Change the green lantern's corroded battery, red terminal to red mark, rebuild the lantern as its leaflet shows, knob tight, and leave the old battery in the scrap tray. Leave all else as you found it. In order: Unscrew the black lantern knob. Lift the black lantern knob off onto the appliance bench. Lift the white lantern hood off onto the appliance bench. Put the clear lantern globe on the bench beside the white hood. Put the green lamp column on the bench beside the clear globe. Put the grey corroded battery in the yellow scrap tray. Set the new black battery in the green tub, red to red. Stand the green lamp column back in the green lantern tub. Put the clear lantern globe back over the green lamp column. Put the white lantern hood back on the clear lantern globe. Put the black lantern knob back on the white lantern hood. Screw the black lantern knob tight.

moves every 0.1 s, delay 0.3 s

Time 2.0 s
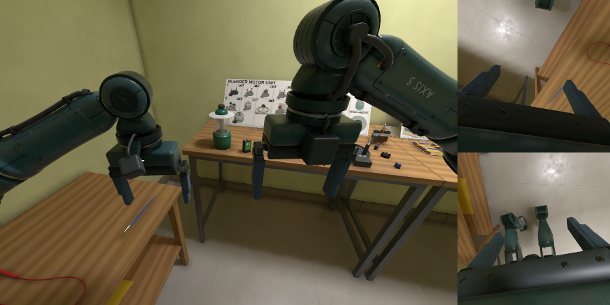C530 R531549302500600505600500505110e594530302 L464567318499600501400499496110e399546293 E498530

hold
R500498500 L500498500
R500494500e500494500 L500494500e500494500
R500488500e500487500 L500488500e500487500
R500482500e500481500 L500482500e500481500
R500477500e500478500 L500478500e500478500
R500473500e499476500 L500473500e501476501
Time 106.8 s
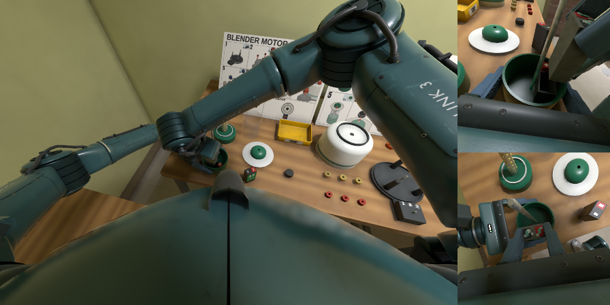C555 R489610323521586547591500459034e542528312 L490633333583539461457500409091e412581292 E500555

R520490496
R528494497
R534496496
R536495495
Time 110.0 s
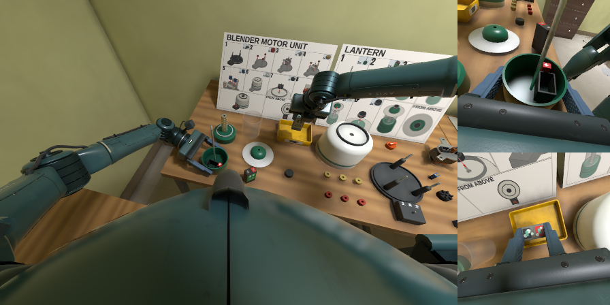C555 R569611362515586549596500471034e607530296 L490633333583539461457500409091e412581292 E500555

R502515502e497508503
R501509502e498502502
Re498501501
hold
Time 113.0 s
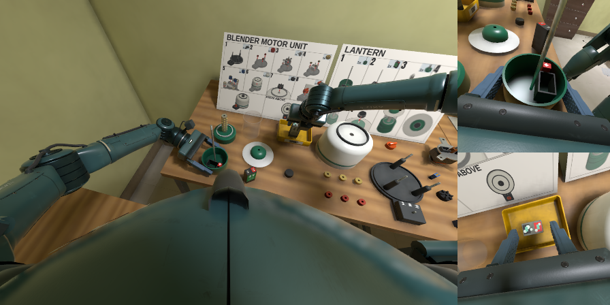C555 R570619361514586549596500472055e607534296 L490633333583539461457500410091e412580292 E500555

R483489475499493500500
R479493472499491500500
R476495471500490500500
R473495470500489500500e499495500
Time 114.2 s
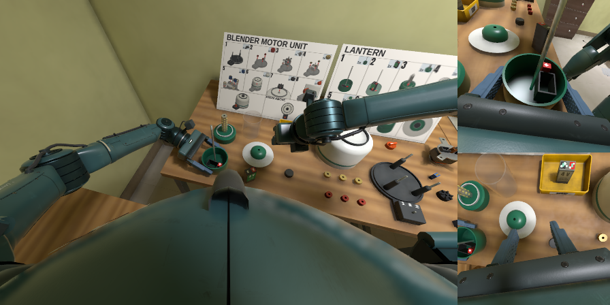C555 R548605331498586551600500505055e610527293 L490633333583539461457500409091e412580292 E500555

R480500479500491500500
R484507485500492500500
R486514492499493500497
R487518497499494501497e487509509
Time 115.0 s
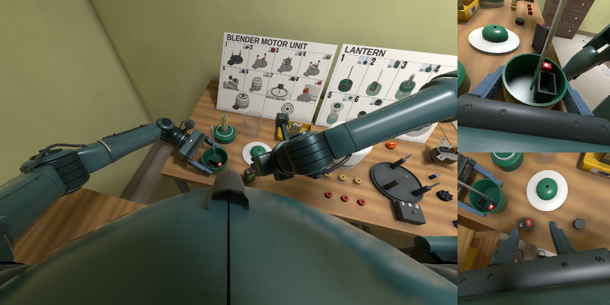C555 R530608314483586548594500533052e600530301 L490633333583539461458500409091e412580292 E500555

R494509500
R497505499500499500500
hold
hold
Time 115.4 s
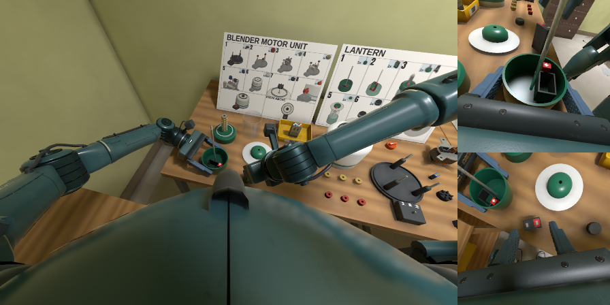C555 R525615314480586547592500539052e596535304 L490633333583539461458500409091e412580292 E500555

hold
R499503502
R499506503500500500497
R499510504
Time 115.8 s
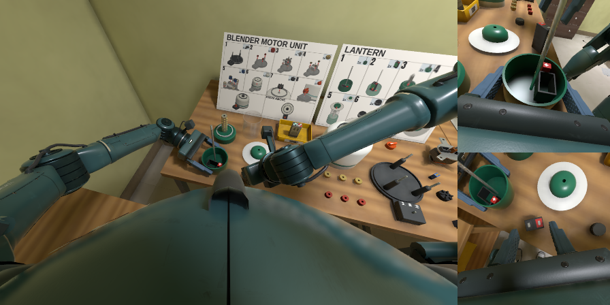C555 R524617314480586547592500540052e595536305 L490633333583539461458500409091e412580292 E500555

R499512504
R498513505
R498513505
R498510504
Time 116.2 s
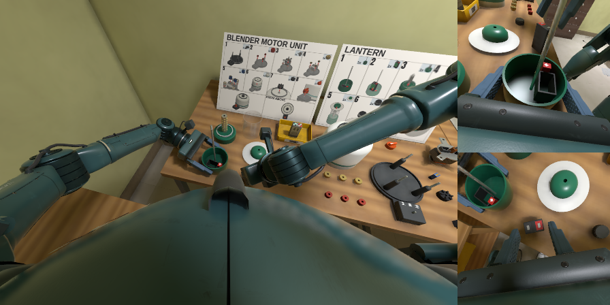C555 R524620315480586547592500540049e594538305 L490633333583539461458500409091e412580292 E500555

R498505503500500500497
R499502501
hold
hold
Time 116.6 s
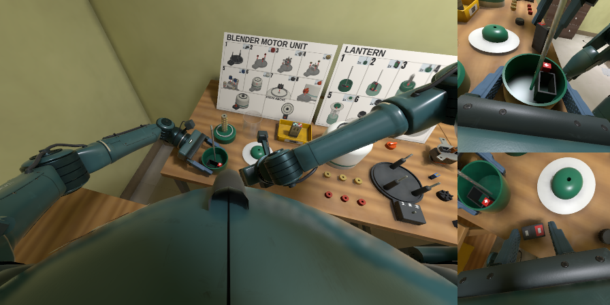C555 R523625317480586547592500540049e593541305 L490633333583539461458500409091e412580292 E500555

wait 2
R500500500500500500460
R500500500500500500460
R500500500500500500460
R500500500500500500465
hold
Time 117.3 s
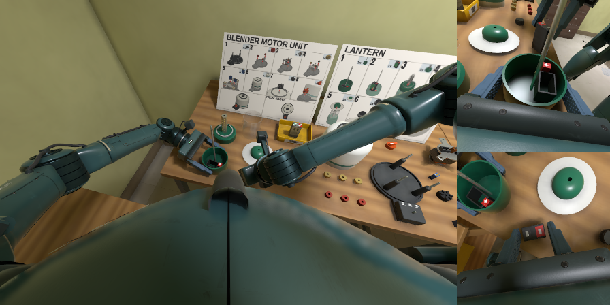C555 R523625317480586547592500540044e592541306 L490633333583539461457500409091e412580292 E500555

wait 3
R500494500
R501487500
R501480500
R500476500
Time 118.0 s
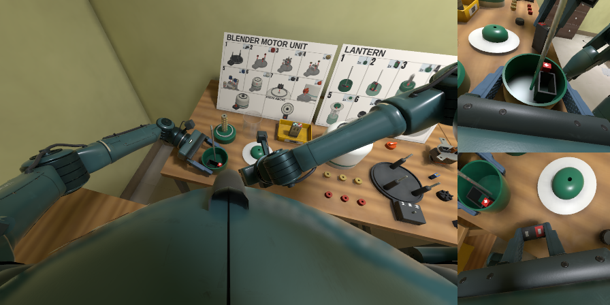C555 R523625317480586547592500540034e592541306 L490633333583539461457500409091e412580292 E500555

R501474501
R501475501
R499478501500501500500
R495482501500504500500e495487502
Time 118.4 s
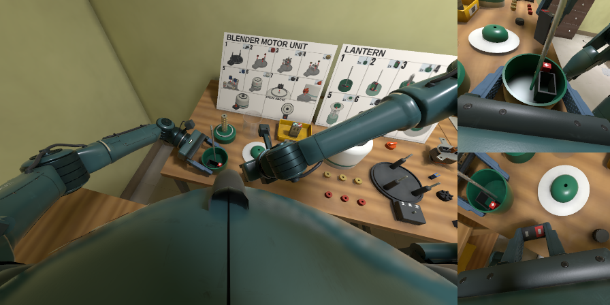C555 R523617317480586547592500540034e594536305 L490633333583539461457500409091e412580292 E500555

R489487502500509500500e482493508
R484492502500513500500e473498513
R482495502500515500500
R482497502500517500500
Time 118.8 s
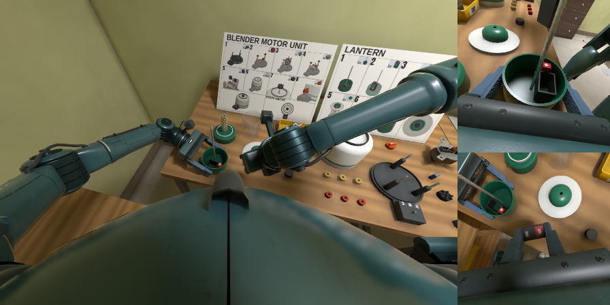C555 R522608318481586547593500538034e594529304 L490633333583539461457500409091e412580292 E500555

R482498501501517500500
R481497501501517500500
R480497501500517500500
R480497501500517501500
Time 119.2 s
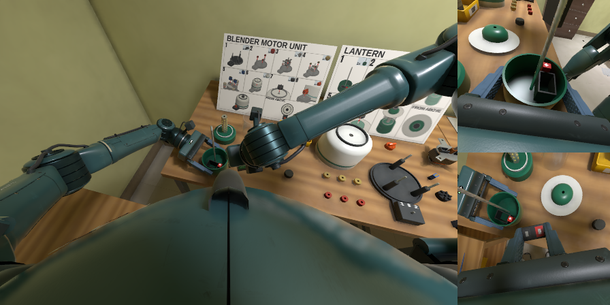C555 R515606317492586550599500516034e582531310 L490634333583539461457500410091e413581292 E500555

R480497500500516501500
R480497499500516500500
R480497500500517500500
R480498500500516500500
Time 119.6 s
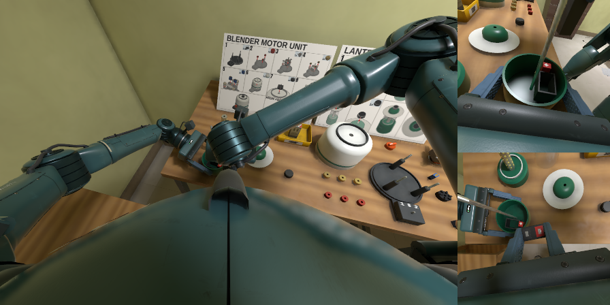C555 R507605317504586551600500494034e567534313 L490634333583539461457500409091e413581292 E500555

R480499504500512500500
R481501508501508500500
R483503512
R487506513500501501500
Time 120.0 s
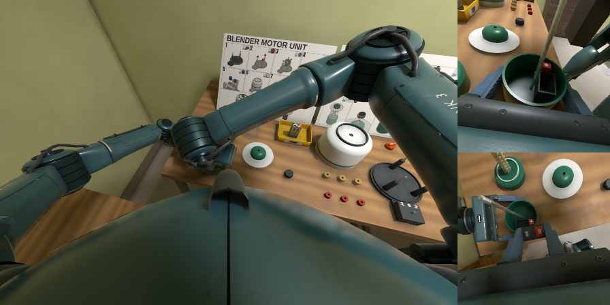C555 R496604315517586548594500466034e554536314 L490634333583539461457500409091e413581292 E500555

R494510512
R501512511
R503513509
R503513507
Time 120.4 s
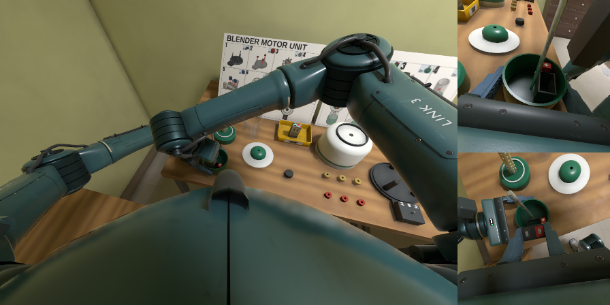C555 R489605319521586547591500459034e546538313 L490634333583539461458500409091e413581292 E500555

R502512504
R501511501
R501509500
R500507500
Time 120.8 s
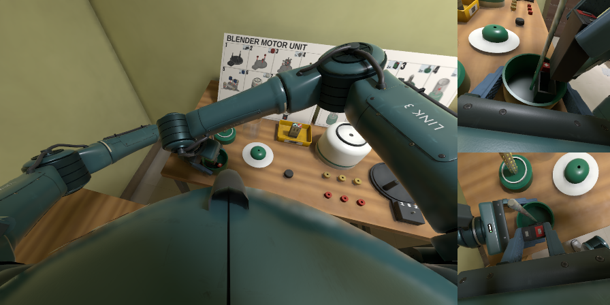C555 R489611324520586547591500459034e547541313 L490634333583539461458500409091e413581292 E500555

R500503501
hold
hold
hold
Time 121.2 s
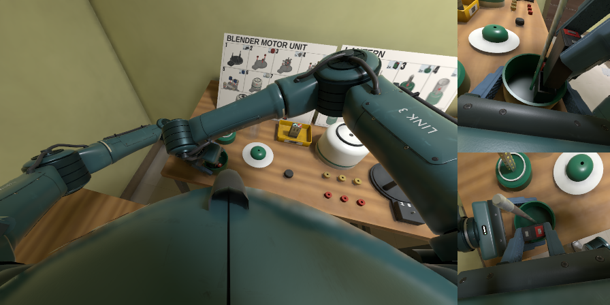C555 R490615324520586547591501459034e547543313 L490634333583539461458500409091e413581292 E500555

R500501500500501499500
R500502500
R500503500500500499500
R499503500
R499503499
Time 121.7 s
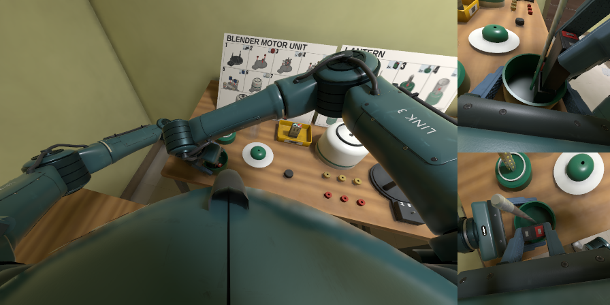C555 R490615324521586547591500459034e546544313 L490634333583539461458500409091e413581292 E500555

R500503499
R501503500
R501503500
hold
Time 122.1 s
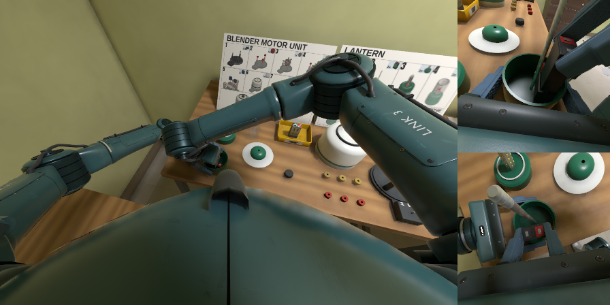C555 R489617324522586546591499459034e546544313 L490634333583539461458500409091e413581292 E500555

hold
hold
R500501500
R499503499
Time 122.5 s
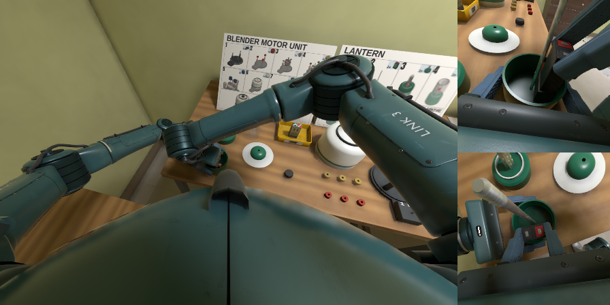C555 R490618324522586546591499459034e546545313 L490634333583539461458500409091e413581292 E500555

R499504499
R500504500
hold
hold
hold
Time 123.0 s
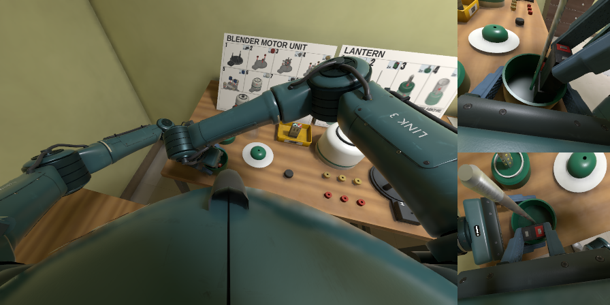C555 R490619324522586547591499459034e545546312 L490634333583539461457500410091e413581292 E500555

R500502500
R500505500
R499506500
R499506500
R500506500
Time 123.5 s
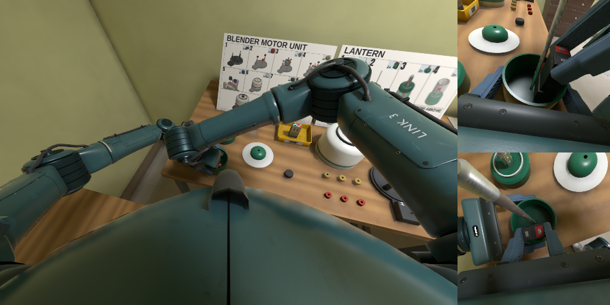C555 R490620324522586546591499459034e545546312 L490634333583539461457500410091e413581292 E500555

R500506500
R500506500
R499505500
R499504500
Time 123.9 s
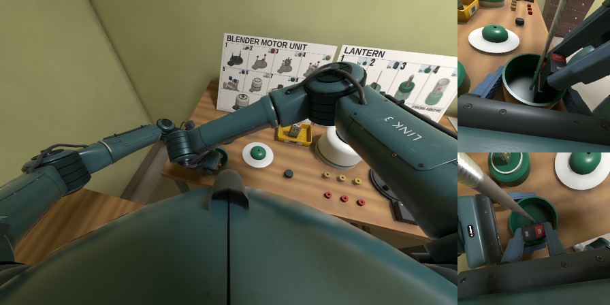C555 R489623324522586547591499459034e545548312 L490634333583539461457500410091e413581292 E500555

R499504500
hold
hold
R499502501
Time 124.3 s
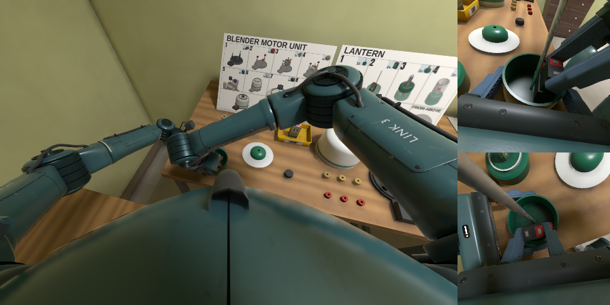C555 R489625324522586547591499459034e544549312 L490634333583539461457500410091e413581293 E500555

R499501501499500500516
hold
R500501501
hold
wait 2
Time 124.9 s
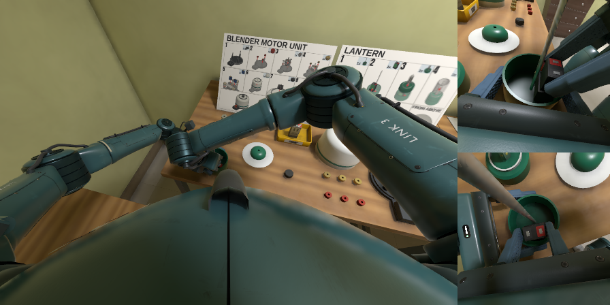C555 R489625324522586546591499459046e544549312 L490634333583539461457500410091e413581292 E500555

R499493497
R498486494
R496479491
R494475488
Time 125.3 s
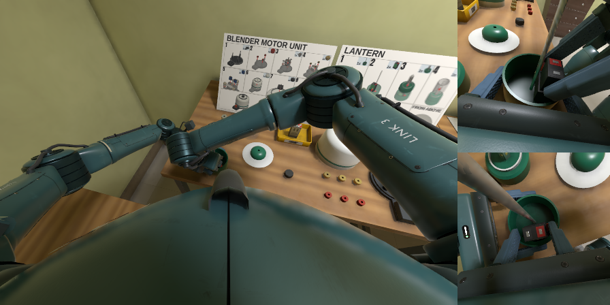C555 R489625324522586546591499459050e544549312 L490634333583539461457500410091e413581292 E500555

R494474487
R495475487
R496474489
R497473491499500501503
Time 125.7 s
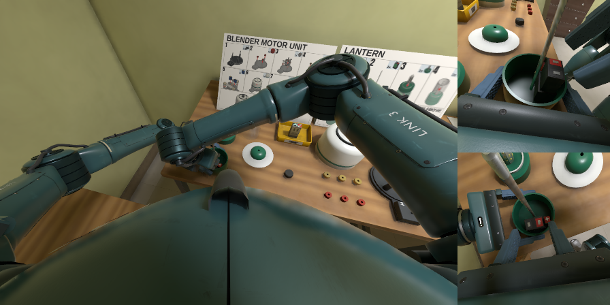C555 R488617321522586546591499459050e543545312 L490634333583539461457500410091e413581292 E500555

R501470495498500501500
R505468498496500502500
R507466502495500502500
R509464505495500502500
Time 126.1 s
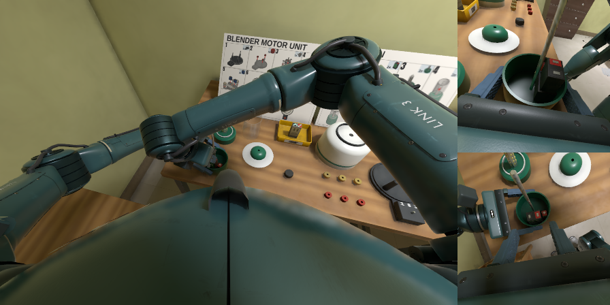C555 R486605316521586546591499459053e543539313 L490634333583539461457500410091e413581292 E500555

R510464507494500503500
R510465509493500503500
R511469512493500503500
R511475516493500503497
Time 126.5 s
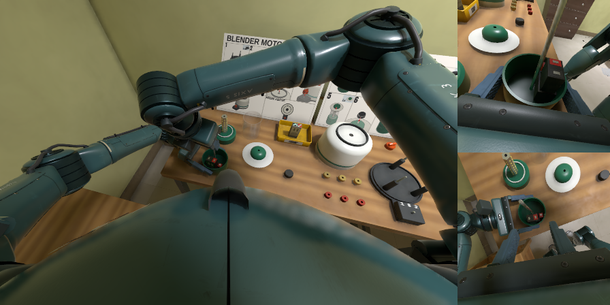C555 R489588317518590539591500459053e550531313 L490634333583539461457500410091e413581292 E500555

R511483525492500504497e516503500
R510490533491500504500e513506500
R509496538490500504500
R508497539491500504500
